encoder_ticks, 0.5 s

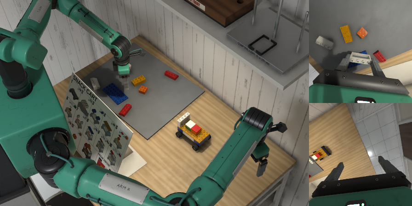R joints 97 55 -94 83 -86 92 -152, 655 -412 321, 0 0 -100, 0 -100 0, 110. L joints 88 59 -115 116 77 -67 41, 478 300 113, -1 1 -100, -32 -95 0, 63. Torso joints 728. Base. Camera 116 -1002 1580, 22 59 -78, 90 -42 -6
3150,2674,980,2991,1065,3097,316,110,3048,2720,743,3371,2920,1281,2518,63,728,0,0,2048

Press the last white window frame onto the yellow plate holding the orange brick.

3151,2675,980,2992,1065,3097,316,110,3054,2517,788,3282,2977,1251,2453,53,728,0,0,2048
